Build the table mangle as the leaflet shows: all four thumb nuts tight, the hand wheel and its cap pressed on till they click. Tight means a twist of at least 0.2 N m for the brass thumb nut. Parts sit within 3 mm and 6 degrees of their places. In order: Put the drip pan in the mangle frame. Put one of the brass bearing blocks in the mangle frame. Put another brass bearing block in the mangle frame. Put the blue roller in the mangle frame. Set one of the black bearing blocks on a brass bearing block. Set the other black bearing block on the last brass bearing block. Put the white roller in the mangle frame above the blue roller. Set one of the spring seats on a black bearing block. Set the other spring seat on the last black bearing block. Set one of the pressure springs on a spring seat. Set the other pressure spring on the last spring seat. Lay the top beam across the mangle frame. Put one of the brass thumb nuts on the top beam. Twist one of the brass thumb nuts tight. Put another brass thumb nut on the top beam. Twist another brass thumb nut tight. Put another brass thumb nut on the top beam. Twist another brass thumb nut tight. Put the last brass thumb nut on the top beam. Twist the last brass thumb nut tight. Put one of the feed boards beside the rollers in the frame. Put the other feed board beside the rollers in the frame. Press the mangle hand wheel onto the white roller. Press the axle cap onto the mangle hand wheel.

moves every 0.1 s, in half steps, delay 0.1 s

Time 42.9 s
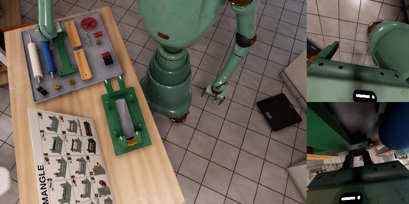C566 R364724466472564571407499464023e398638475 L599816399500600500413500549110e614695423

hold
R500494500
R500484500
R500468500
R500456500
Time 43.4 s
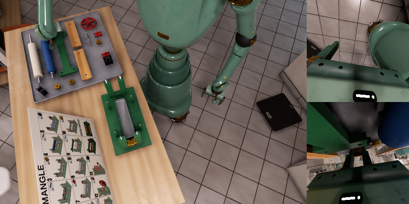C566 R364723466472564571407499464023e398638475 L599816399500600500413500549110e614695423

R500444500
R500436500
R500444500
hold
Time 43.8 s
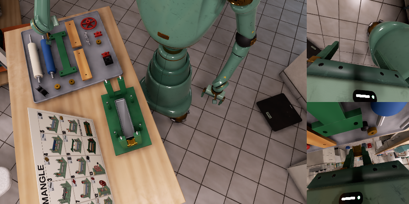C566 R364712466471564571407499463023e398633481 L599816399500600500413500549110e614695423

R501492501
hold
hold
R509480492
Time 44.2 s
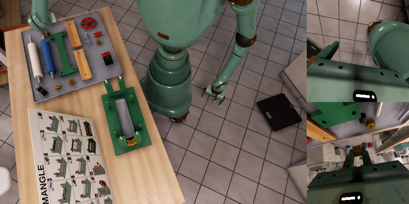C566 R364709466472564571407499464023e398631483 L599816399500600500413500549110e614695423

R520462481500498500500
R541452462497490497500
R558450442495480494500
R571452427493472493500
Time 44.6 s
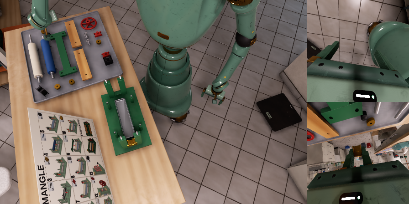C566 R368703462470565570408499461023e398629484 L599816399500600500413500549110e614695423

R580456419495468491500e497472465
R584462415495464491500
R587464412493462493500
R589468413495460494500
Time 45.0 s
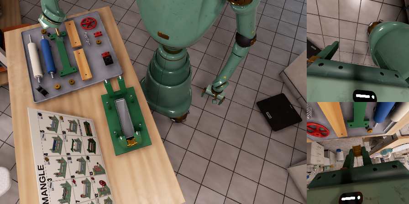C566 R384693445459570558419501441023e397624478 L599816399500600500413500549110e614695423

R589470411495458494500
R587472409496456496500
R589472408496456498500
R590474409496456498500
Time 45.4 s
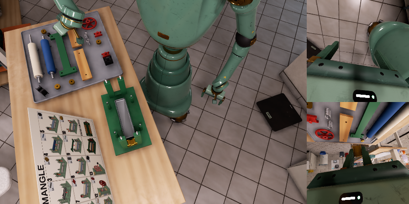C566 R399688429448574543437501422023e398619462 L599816399500600500413500549110e614695423

R590476409497456500500
R592478408499454501500e542490402
R592480408498454504500
R593482406498456504500
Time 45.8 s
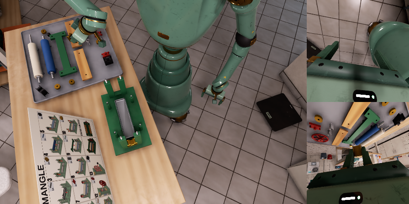C566 R417683409437574523465499406023e405615441 L599816399500600500413500549110e613695423

R593482406498456507500
R595482408500458508500
R595484408500460508500
R595488408500462508500
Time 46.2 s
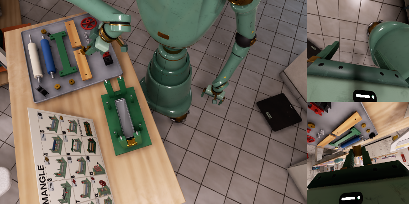C566 R438679388429571499499498400023e419612421 L599817399500600500413500549110e613695422

R592494411500464511500e590498435
R584500420500468511500e584504446
R573506431500474508500
R551512452
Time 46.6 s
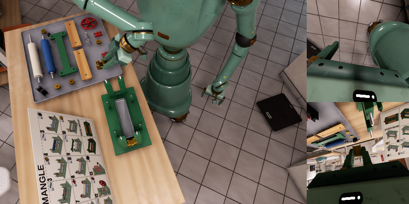C566 R456677369426565482523500403023e437613407 L599817399500600500413500549110e614695423

R532518473499494501500
R517514486
hold
hold
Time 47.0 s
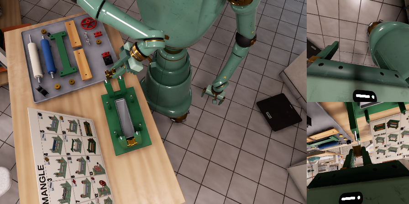C566 R463680362426564478529500404023e444617403 L599817399500600500413500549110e614695423

hold
R500512500499498499500
R501526499
R503532500
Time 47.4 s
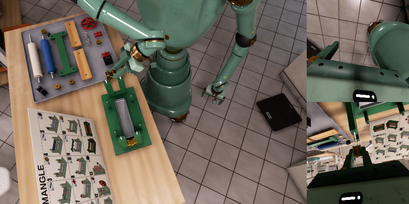C566 R463681362427564477530500405023e444618403 L599817399500600500413500549110e614695423

R503528500
R501520501
R500514503
R499508501
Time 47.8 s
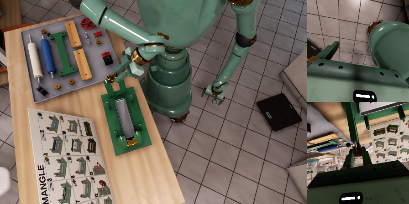C566 R464687362427564476530499405023e444623403 L599817399500600500413500549110e614695423

R500506500
R500508500
R501514501
R501522501
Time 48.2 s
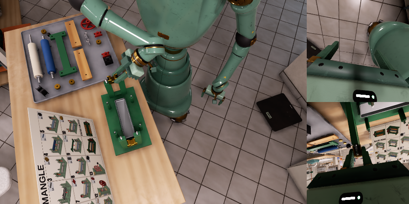C566 R464689362427564476530499405023e444625403 L599817399500600500413500549110e614695423

R500530500e497534503
R500540500
R500550500
R501558501
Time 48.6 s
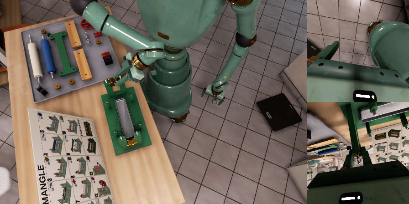C566 R464696361427564477530499405023e444631403 L599817399500600500413500549110e614695423

R501560501499498499500
R501558501
R500552503
R501542501
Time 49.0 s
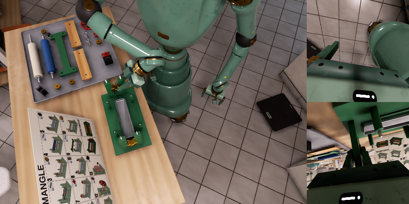C566 R464708361427564476531499405023e446642404 L599817399500600500413500549110e614695423

R501534501
R501524501
R500516500
hold
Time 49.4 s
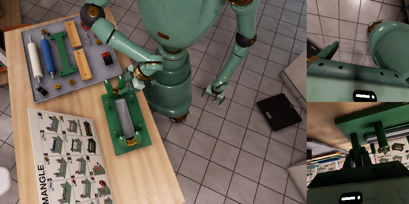C566 R464716362427564476531499405023e447647405 L600817399500600500413500549110e614695423

hold
hold
R501504501501500499515
R501504501501500499506
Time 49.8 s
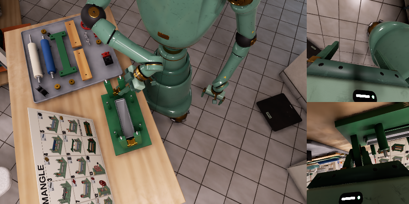C566 R464717362427564476531499405023e448648405 L599817399500600500413500549110e614695423

R500502500
hold
R499496501
R499488501
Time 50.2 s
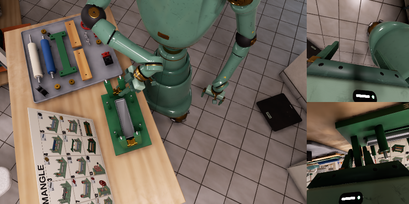C566 R464717362427564476531499405029e448648405 L599817399500600500413500549110e614695423

R500478500
R500466500
R501454501
R500440500
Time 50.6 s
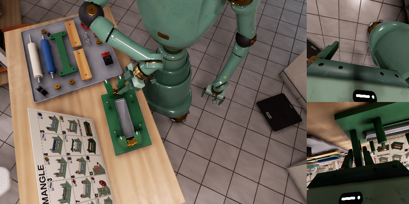C566 R464712362427564476531499405029e446645405 L599817399500600500413500549110e614695423

R500432500e489450494
R499422501499502501500e489442494
R499416501
R500412500
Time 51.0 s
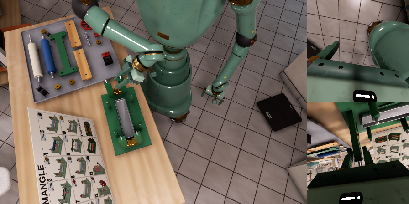C566 R464699362427564475531499405029e444635404 L599817399500600500413500549110e614695423

R494414503500502500500
R468426516497506494500
R438444531492514486521e424456542
R410472547485522476500e389486569
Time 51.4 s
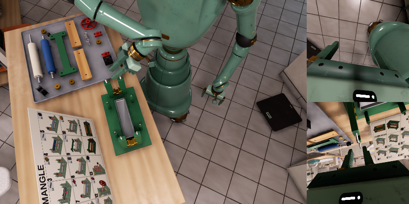C566 R460681364429566476529496404029e440619405 L600817399500600500413500549110e614695423

R394496556481530468500e371512594
R387512560480538464500
R387520560480542461500
R389524561481544460500
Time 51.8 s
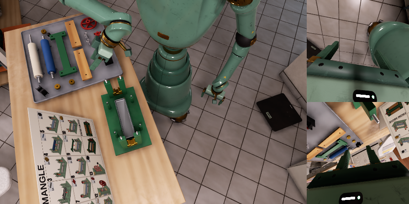C566 R438680376441578481503478402050e416620423 L599817399500600500413500549110e614695423

R392526561483546461500
R392528561486548461500
R392530561488550461500
R394534559491550464500
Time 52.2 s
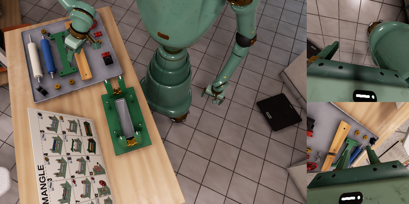C566 R419685387457589486469471409050e400627453 L599816399500600500413500549110e614695423

R395536558492552466500
R395538558495552466500
R395538558498550469500
R397542557501548472500
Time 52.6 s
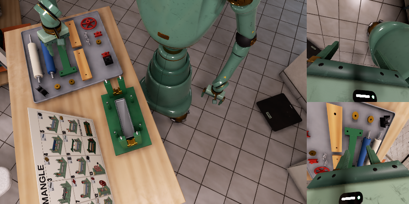C566 R394694401480598494428481433050e397630474 L599816399500600500413500549110e614695423

R401546555504546475500
R412546547505538479500
R428544540503530483500
R451540527503518492500
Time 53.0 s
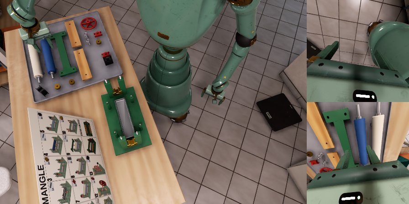C566 R374703412497600499409497458050e398632480 L599816399500600500413500549110e614695423

R471534516
R489520505
hold
hold
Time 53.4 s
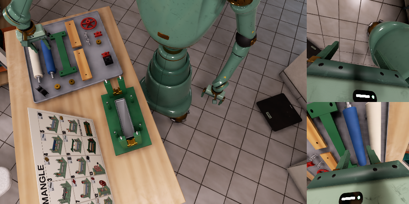C566 R369709416499600500407499463050e398635479 L599816399500600500413500549110e614695423

hold
hold
R500512500499500499500
R500526500
R500542500
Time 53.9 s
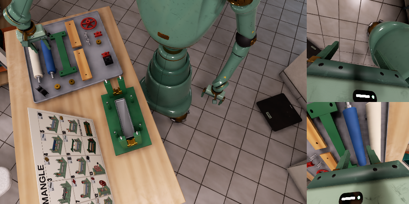C566 R369710416499600500407499463050e398635479 L599816399500600500413500549110e614695423

R500550500
R500548500499500501500
R500540500
R501530501
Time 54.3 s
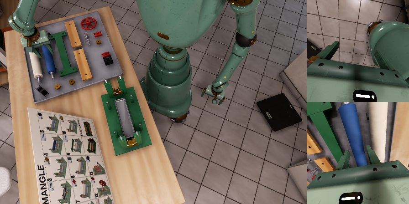C566 R369720415500600500407500463050e398639477 L599817399500600500413500549110e614695423

R501520501
R500510500
R500502500
hold
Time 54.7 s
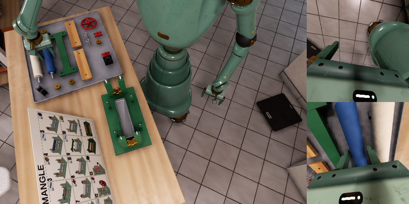C566 R369724415499600499407499463050e399641476 L599816399500600500413500549110e614695423

hold
R500500500500500500460
R500500500500500500460
R500500500500500500461
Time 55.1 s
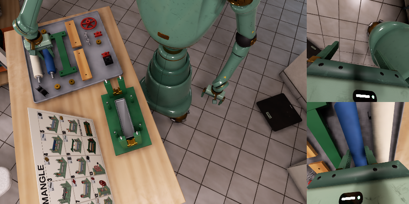C566 R369724416499600499407499463039e399641476 L599816399500600500413500549110e614695423

hold
R500498500
R500490500
R500478500
R501460499
R501446499
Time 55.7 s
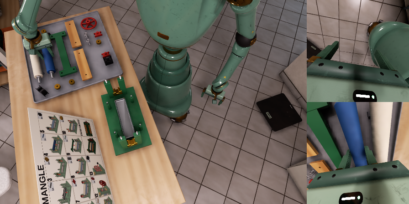C566 R369722416499600499407499463039e399640476 L599816399500600500413500549110e614695423

R500432500e494468511
R500430500
R500452500
R500480500
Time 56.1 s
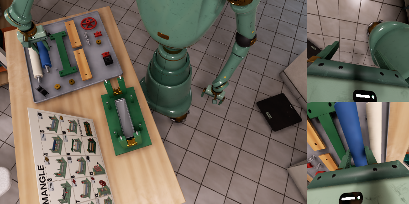C566 R369710416499600499407499463039e398635479 L599816399500600500413500549110e614695423

hold
hold
R513478493500502500500
R529460484500504500500
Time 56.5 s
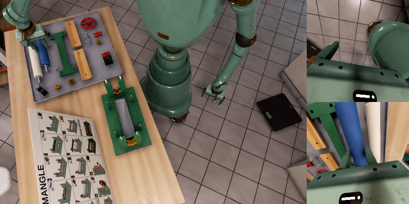C566 R369709415499600500407499463039e398634479 L599816399500600500413500549110e614695423

R553450466500508500500
R575450451500514500500
R594454439500518500500
R602462434499518499500
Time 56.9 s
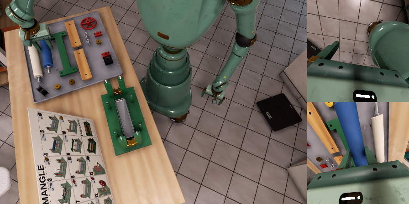C566 R381700407499600500404499471039e397632478 L599816399500600500413500549110e614695423

R595474438499516499500
R582486447499514499500
R559502463500508500500
R537512478500504500500
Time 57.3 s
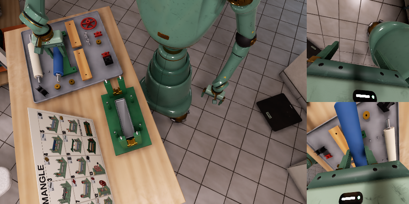C566 R397696396499600499402499481039e398631468 L599817399500600500413500549110e614695423

R516510491
R506500497
hold
hold
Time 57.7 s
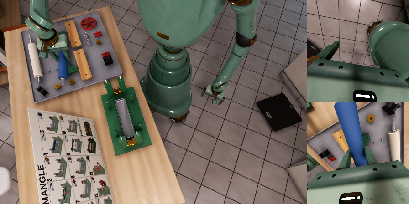C566 R402698393499600499402499483039e398632465 L599816399500600500413500549110e614695423

R501496501 B500500501
B502501509
B504504525
B507507543
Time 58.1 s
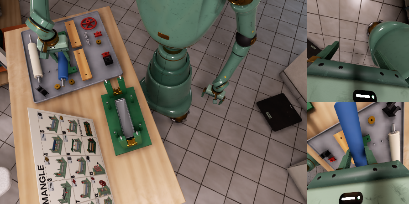C566 R403698390499600499402499481039e398632463 L600816399500600500412500548110e614695423

B510509556
B512510565
B512511568
B511510565
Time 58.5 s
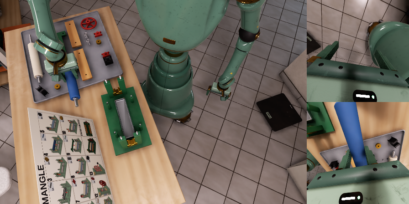C566 R417698364499600499406499465039e400632438 L610816406500600500405500533110e619695430

B510509556
B507506542
B504504524
hold
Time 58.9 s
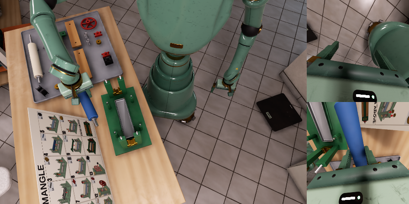C566 R433698343499600499413499452039e406632411 L618817412500600500402500518110e623695439

hold
hold
hold
hold
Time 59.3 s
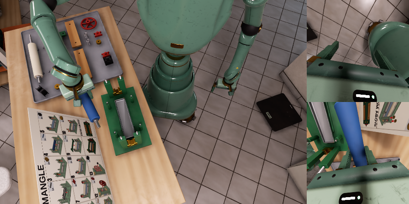C566 R434698342499600499413499451039e406632409 L618816413500600500402500518110e624695440

R514482498500502500500
R530466494
R553450486500506500500
R570440481500510500500
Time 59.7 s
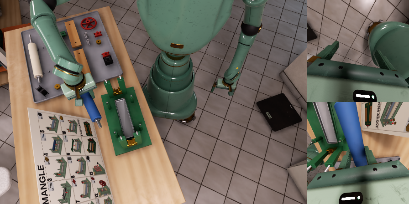C566 R437694341499600499412499452039e407631407 L618816413500600500402500518110e624695440

R583432477500514500500
R593430476500514500500
R600442475500516500500
R601460473499516499500
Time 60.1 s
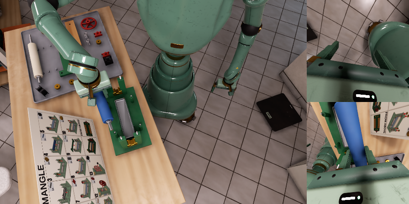C566 R455681336499600499408499461039e413625397 L618816413500600500402500518110e624695440

R584498478500514497500
R563530485500508497500
R533544494500504500500
R513538499
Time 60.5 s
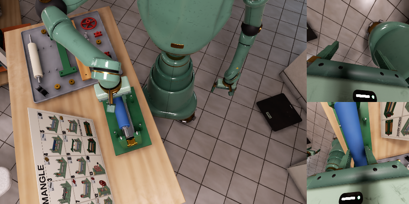C566 R470682332500600500405500470039e423623386 L618817413500600500402500518110e624695440

R501522501
hold
hold
hold
R500508500
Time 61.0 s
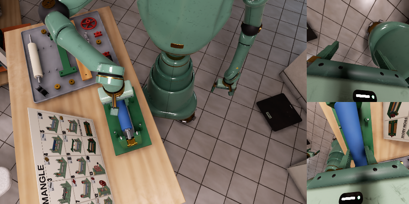C566 R472687331500600499405500470039e424626385 L618816413500600500402500518110e624695440

R501522501
R500540503
R500552503499500499500
R499558501
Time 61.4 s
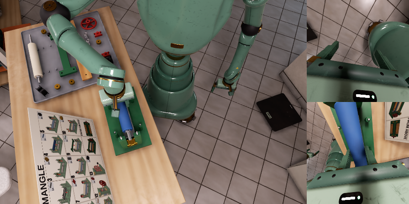C566 R472692331500600500405500470039e424629385 L618817413500600500402500518110e624695440

R500556500
R501550501
R501544501
R500532503500500500500
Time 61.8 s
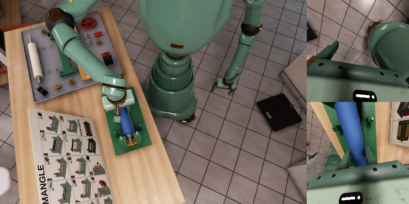C566 R472705331500600499405500470039e425636385 L618816413500600500402500518110e624695440

R500524503
R501514501
R500508500
R500504500
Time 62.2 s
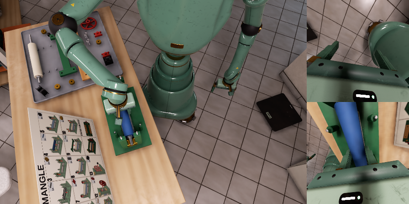C566 R472712331500600499405500470039e426640386 L618816413500600500402500518110e624695440

R501504501
R501506501
R500510503
R499510501
